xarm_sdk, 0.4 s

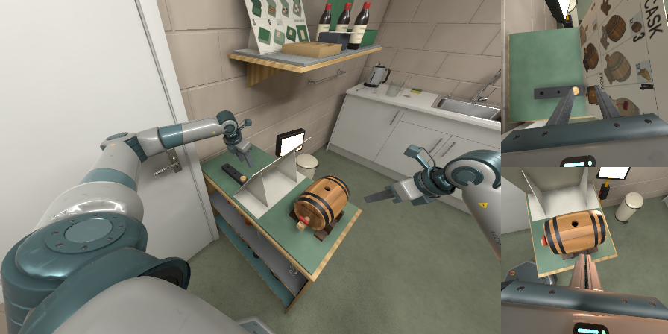R 647 -94 281, 26 37 -89, 81 -59 -1, 4. L 643 419 208, 35 -8 -93, -18 -98 2, 52. Base. Camera 126 48 739, 62 42 -66, 56 -83 0
right.set_servo_cartesian([646.7, -93.8, 281.3, -179.2, -27.0, 53.7])
right.set_gripper_position(27)
left.set_servo_cartesian([643.2, 418.9, 207.9, 178.8, -21.0, -9.8])
left.set_gripper_position(345)
base.move(0.0, 0.0, 0.0)

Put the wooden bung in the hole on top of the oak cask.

right.set_servo_cartesian([630.4, -109.3, 282.8, -179.8, -26.7, 54.6])
right.set_gripper_position(47)
left.set_servo_cartesian([660.0, 454.6, 112.6, 179.5, -19.9, -9.7])
base.move(0.1, 0.0, 0.0)
